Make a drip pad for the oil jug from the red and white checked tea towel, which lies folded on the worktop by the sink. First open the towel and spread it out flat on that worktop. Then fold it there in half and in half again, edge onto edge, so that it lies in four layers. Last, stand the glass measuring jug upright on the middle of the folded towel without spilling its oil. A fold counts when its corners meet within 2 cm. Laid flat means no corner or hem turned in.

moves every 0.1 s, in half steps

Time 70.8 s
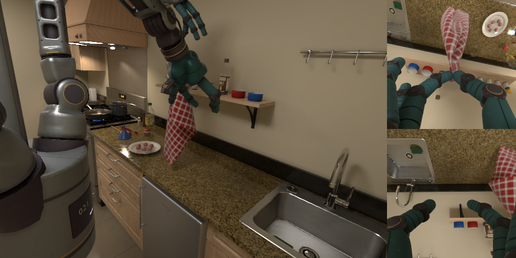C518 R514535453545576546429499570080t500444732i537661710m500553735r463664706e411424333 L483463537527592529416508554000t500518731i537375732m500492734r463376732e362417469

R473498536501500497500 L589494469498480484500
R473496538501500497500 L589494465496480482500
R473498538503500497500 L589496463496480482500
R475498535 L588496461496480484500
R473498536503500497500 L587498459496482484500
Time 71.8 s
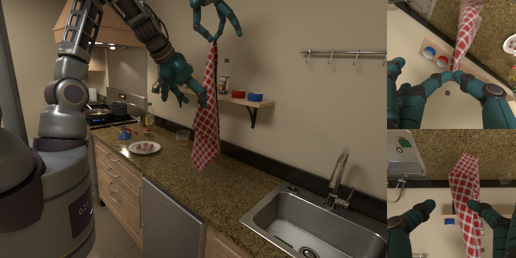C518 R504536471548573549429500570080t500444732i537661710m500553735r463664706e410422343 L525463523533588535406528520000t500518731i537375732m500492734r463376732e392427501

R483496519501500497500 L550496475498490490500e565532542
R485496516 L545496477497490491500e558526525
R484498514 L537498480497492492500
R490496508502500499500 L524496485
L507496491501500497500
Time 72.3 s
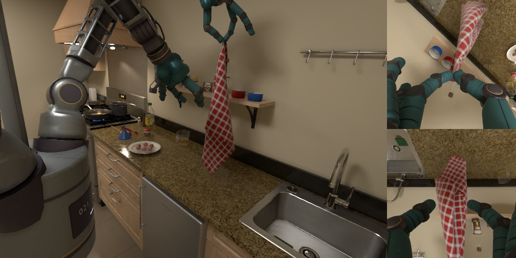C518 R501536475549572549429500571080t500444732i537661710m500553735r463664706e409421347 L536463518534587536406533511000t500518731i537375732m500492734r463376732e406433507

hold
R495496498
hold
hold
hold
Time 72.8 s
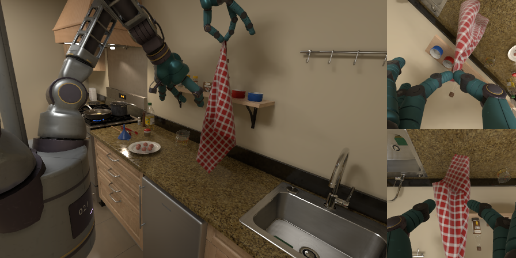C518 R501535476549572549429500571080t500444732i537661710m500553735r463664706e409421347 L536463518535586536406533511000t500518731i537375732m500492734r463376732e406433507

L497498499
hold
hold
hold
hold
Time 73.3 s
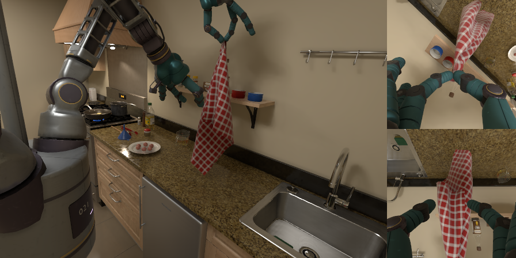C518 R501535476549572549429500570080t500444732i537661710m500553735r463664706e409421347 L536463518535586536406533511000t500518731i537375732m500492734r463376732e406433507

hold
hold
hold
hold
hold
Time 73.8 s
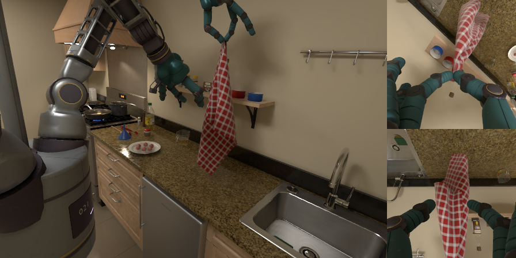C518 R501535476549572549429500570080t500444732i537661710m500553735r463664706e409421347 L536463519535586536406533511000t500518731i537375732m500492734r463376732e406433507

hold
hold
hold
hold
hold
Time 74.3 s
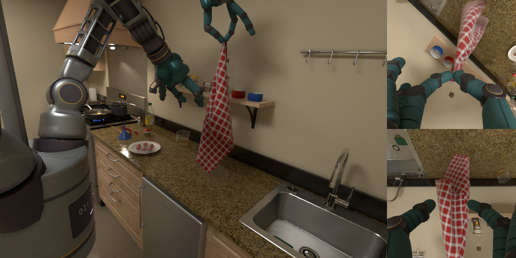C518 R501535476549572549429500570080t500444732i537661710m500553735r463664706e409421347 L536463518535586536406533511000t500518731i537375732m500492734r463376732e406433507

hold
hold
hold
hold
hold
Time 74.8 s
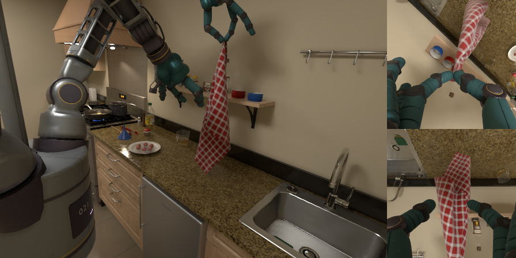C518 R501535476549572549429500570080t500444732i537661710m500553735r463664706e409421347 L536463518535586536406533511000t500518731i537375732m500492734r463376732e406433507

hold
hold
hold
hold
hold
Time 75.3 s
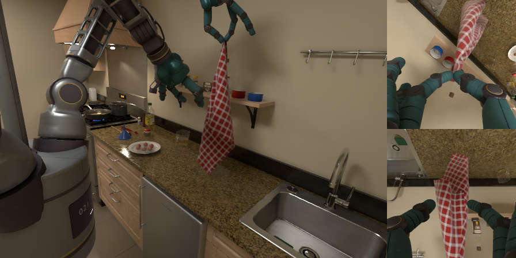C518 R501535476549572549429500570080t500444732i537661710m500553735r463664706e409421347 L536463518535586536406533511000t500518731i537375732m500492734r463376732e406433507

hold
hold
hold
hold
hold
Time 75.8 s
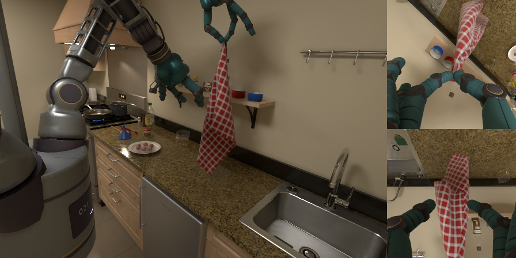C518 R501535476549572549429500570080t500444732i537661710m500553735r463664706e409421347 L536463518535586536406533511000t500518731i537375732m500492734r463376732e406433507

hold
hold
hold
hold
hold
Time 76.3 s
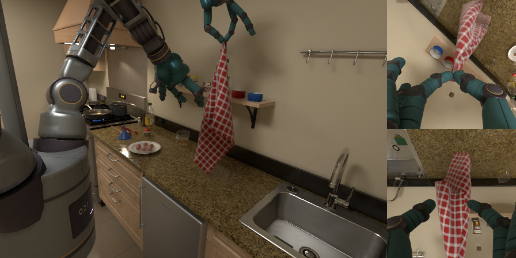C518 R501535476549572549429500570080t500444732i537661710m500553735r463664706e409421347 L536463518535586536406533511000t500518731i537375732m500492734r463376732e406433507

hold
hold
hold
hold
hold
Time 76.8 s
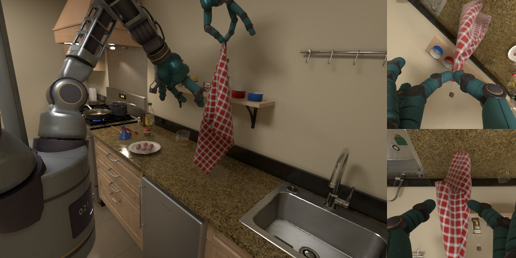C518 R501535476549572549429500570080t500444732i537661710m500553735r463664706e409421347 L536463518535586536406533511000t500518731i537375732m500492734r463376732e406433507

hold
hold
hold
hold
hold
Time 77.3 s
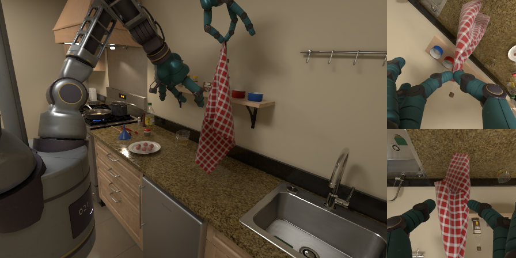C518 R501535476549572549429500570080t500444732i537661710m500553735r463664706e409421347 L536463518535586536406533511000t500518731i537375732m500492734r463376732e406433507

hold
hold
hold
hold
hold
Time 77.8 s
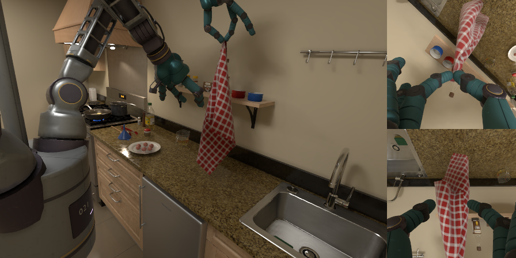C518 R501535476549572549429500570080t500444732i537661710m500553735r463664706e409421347 L536463518535586536406533511000t500518731i537375732m500492734r463376732e406433507

hold
hold
hold
hold
hold
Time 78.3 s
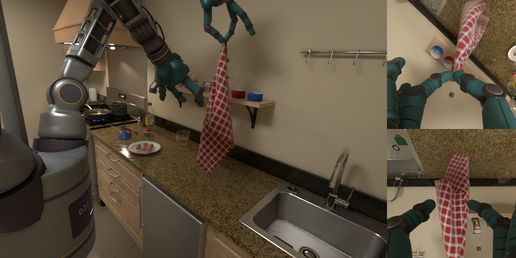C518 R501535476549572549429500570080t500444732i537661710m500553735r463664706e409421347 L536463518535586536406533511000t500518731i537375732m500492734r463376732e406433507

hold
hold
hold
hold
hold
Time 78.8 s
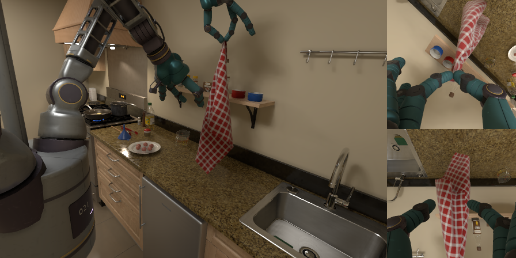C518 R501535476549572549429500570080t500444732i537661710m500553735r463664706e409421347 L536463518535586536406533511000t500518731i537375732m500492734r463376732e406433507

hold
hold
hold
hold
hold
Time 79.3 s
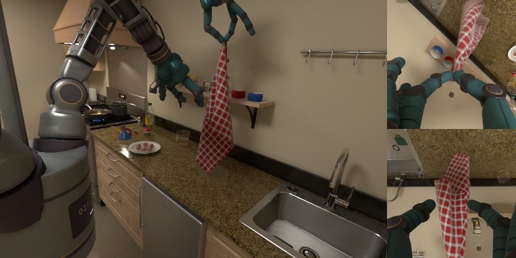C518 R501535476549572549429500570080t500444732i537661710m500553735r463664706e409421347 L536463518535586536406533511000t500518731i537375732m500492734r463376732e406433507

hold
hold
hold
hold
hold
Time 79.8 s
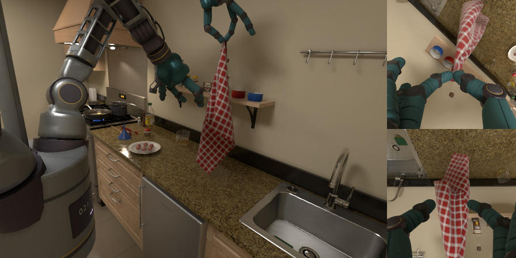C518 R501535476549572549429500570080t500444732i537661710m500553735r463664706e409421347 L536463518535586536406533511000t500518731i537375732m500492734r463376732e406433507

hold
hold
hold
hold
hold
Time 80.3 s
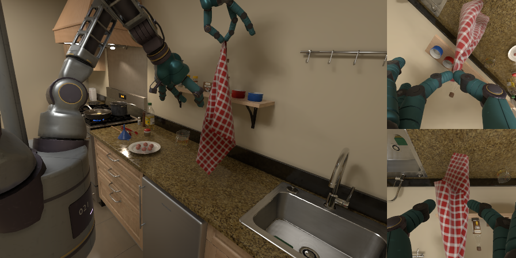C518 R501535476549572549429500570080t500444732i537661710m500553735r463664706e409421347 L536463518535586536406533511000t500518731i537375732m500492734r463376732e406433507

hold
hold
hold
hold
hold
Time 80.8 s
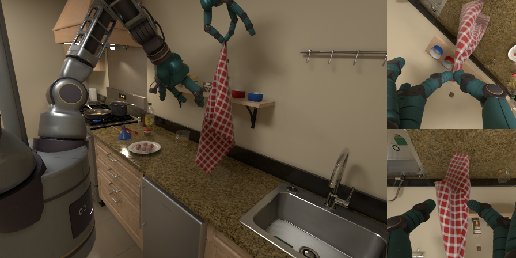C518 R501535476549572549429500570080t500444732i537661710m500553735r463664706e409421347 L536463518535586536406533511000t500518731i537375732m500492734r463376732e406433507

hold
hold
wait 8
R518494502502490499500
R541492506502480499500e551516488
R558492506502474499500e570526481
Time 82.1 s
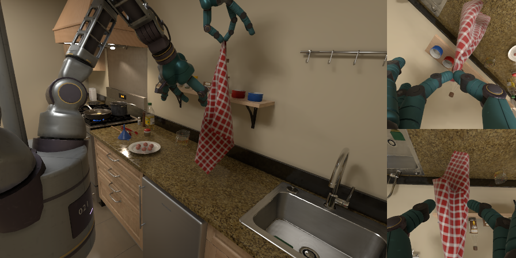C518 R506535477545572553423500564080t500444732i537661710m500553735r463664707e413423346 L536463519535586536406534511000t500518731i537375732m500492734r463376732e405433507

R558490508504474500500e578532475
R555490510504474500500e583540470
R555488512506472498500e590548467
R558488513506472498500e598556466
R564488513506470498500e608568464
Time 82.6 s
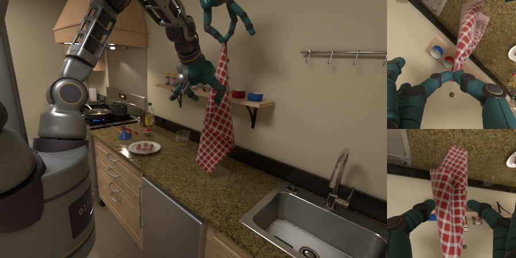C518 R520533481531571563410500544080t500444732i537661710m500553735r463664707e433432339 L536463518536586536407534511000t500518731i537375732m500492734r463376732e405432507

R568488516506468500500e617584465
R572490516506466500500
R572490516508468499500
R572488516508468499500
R568490518508468499500 L493496498
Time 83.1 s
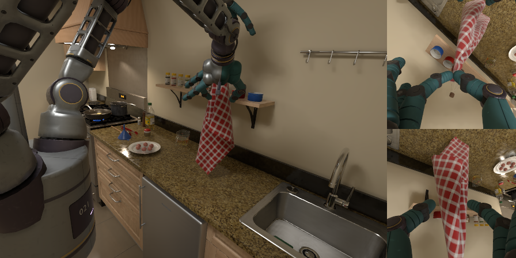C518 R537531485511570571401500516080t500444732i537661710m500553735r463664707e460454334 L537463518536586536407534511000t500518731i537375732m500492734r463376732e405432507

R552492513506476498500
R525498506
hold
hold
L493494494
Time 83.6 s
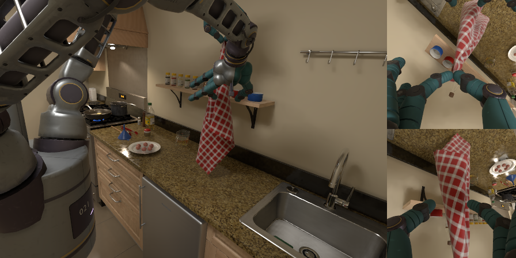C518 R542530487506569573400500508080t500444732i537661710m500553735r463664707e469464336 L536463518535586536406533511000t500518731i537375732m500492734r463376732e405432507

R497496497
hold
R501498497
hold
L493494498
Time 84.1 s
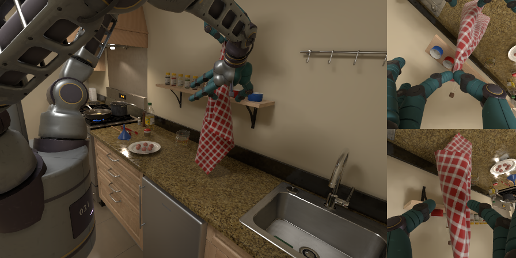C518 R543531487506568573400500508080t500444732i537661710m500553735r463664707e469464336 L537463518535587536406533511000t500518731i537375732m500492734r463376732e405432507

R495496498
hold
hold
hold
hold
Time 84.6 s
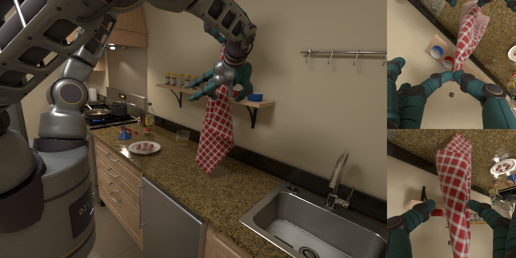C518 R543531487506568573400500509080t500444732i537661710m500553735r463664707e469464336 L536463519535586536406533511000t500518731i537375732m500492734r463376732e405432507

hold
hold
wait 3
R496502525t500496500m500504500
R495508551
R492512571 L497496497
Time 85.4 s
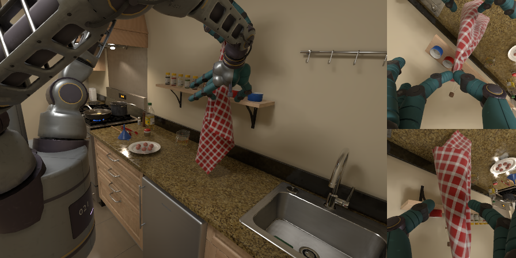C518 R542532493506568573400500508085t500442732i537661710m500555735r463664707e470465340 L536463518535586536406533511000t500518731i537375732m500492734r463376732e405432507

R495512572502500499500
R493510569
R495510562
R497502537 L495494493
R497500514
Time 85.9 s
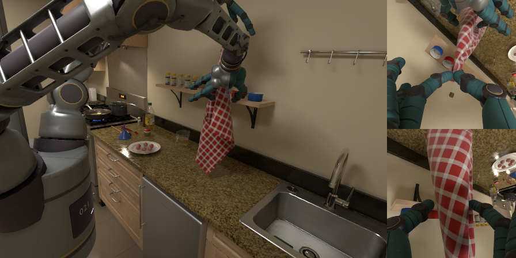C518 R542535508505568573400499508087t500441732i537661710m500556735r463664707e474469353 L536463519535586536406533511000t500518731i537375732m500492734r463376732e405432507

hold
R496494495
hold
hold
hold
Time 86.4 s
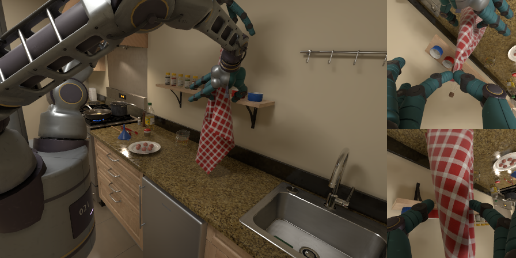C518 R542535508506568573400500508087t500441732i537661710m500556735r463664707e474468352 L536463519535586536406533511000t500518731i537375732m500492734r463376732e405432507

R495496498
R494494496
hold
hold
hold
hold
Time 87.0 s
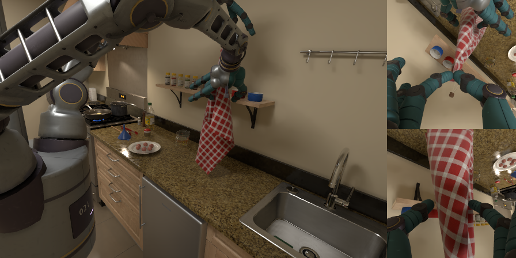C518 R542535508506568573400500508087t500441732i537661710m500556735r463664707e474468352 L536463518535586536406533511000t500518731i537375732m500492734r463376732e405432507

hold
R497496497t500502500i500503497m500498500
Rt500505500m500495500
hold
Rt500505500m500495500
Rt500505500m500495500
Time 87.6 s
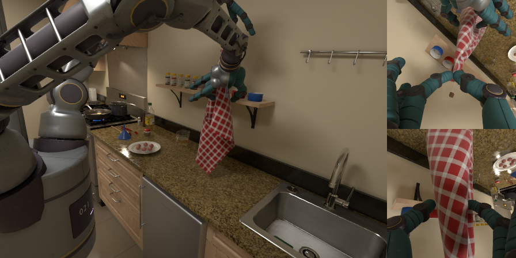C518 R542535508506568573400500508078t500445732i537659711m500552735r463664707e474468352 L536463518535586536406533511000t500518731i537375732m500492734r463376732e405432507

Rt500505500m500495500
Rt500505500m500495500
Rt500505500m500495500
Rt500505500m500495500
Rt500505500m500495500
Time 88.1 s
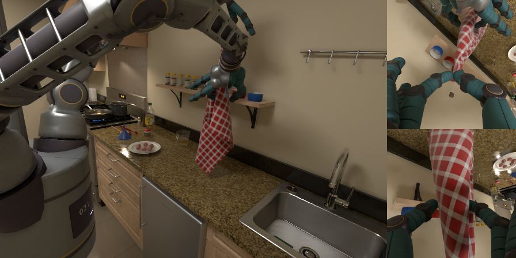C518 R542535508506568573400500508064t500452732i537659711m500544735r463664707e474468352 L536463518535586536406533511000t500518731i537375732m500492734r463376732e405432507

Rt500505500m500495500
Rt500505500m500495500
Rt500505500m500495500
Rt500505500m500495500
Rt500505500m500495500
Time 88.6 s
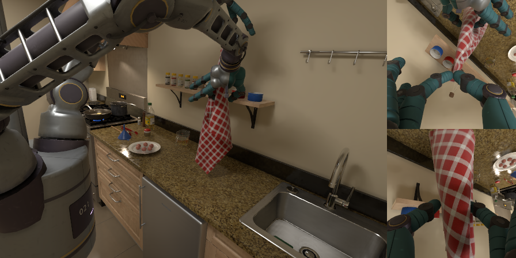C518 R542535508506568573400500508050t500459732i537659711m500537735r463664707e474468352 L536463518535586536406533511000t500518731i537375732m500492734r463376732e405432507

Rt500505500m500495500
Rt500505500m500495500
Rt500505500m500495500
Rt500505500m500495500
Rt500505500m500495500
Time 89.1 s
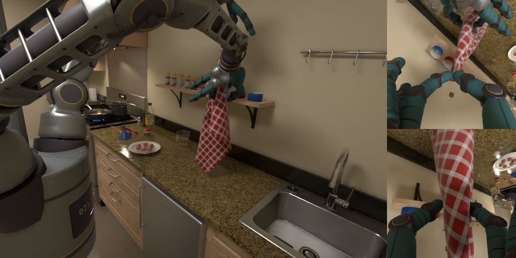C518 R542535508506568573400500508036t500466732i537659711m500530735r463664707e474468352 L536463518535586536406533511000t500518731i537375732m500492734r463376732e405432507

Rt500505500m500495500
Rt500505500m500495500
Rt500505500m500495500
Rt500505500m500495500
Rt500505500m500495500
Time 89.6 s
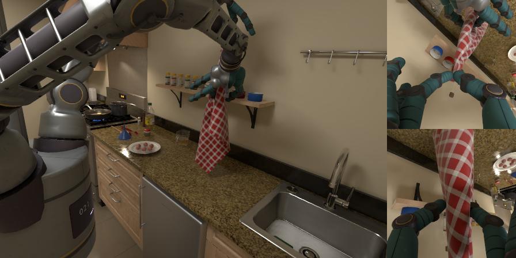C518 R542535508506568573400500508021t500473732i537659711m500522735r463664707e474468352 L536463518535586536406533511000t500518731i537375732m500492734r463376732e405432507

Rt500505500m500495500
Rt500505500m500495500
Rt500505500m500495500
Rt500505500m500495500
Rt500505500m500495500
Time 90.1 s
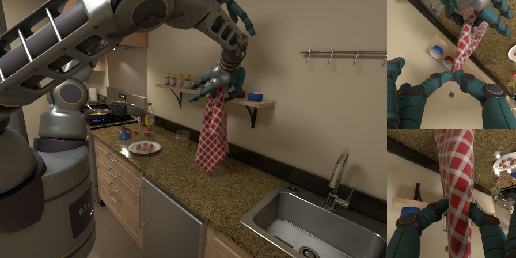C518 R542535508506568573400500508007t500480732i537659711m500515735r463664707e474468352 L536463518535586536406533511000t500518731i537375732m500492734r463376732e405432507

Rt500505500m500495500
Rt500505500m500494500
Rt500505500m500494500
Rt500506500m500493499
Rt500503499m500495498
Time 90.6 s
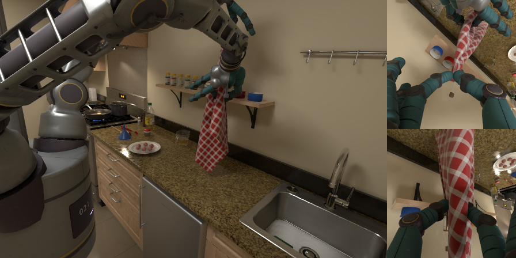C518 R542535508506568573400500508000t500483733i537659711m500511736r463664707e474468352 L536463518535586536406533511000t500518731i537375732m500492734r463376732e405432507

Rt500508497i500502498m500488495r500497503
Rt500513495i500496503m500481492r500491507
Rt500514494i500492507m500479491r500488510
Ri500491507r500487511
Ri500493505r500492506
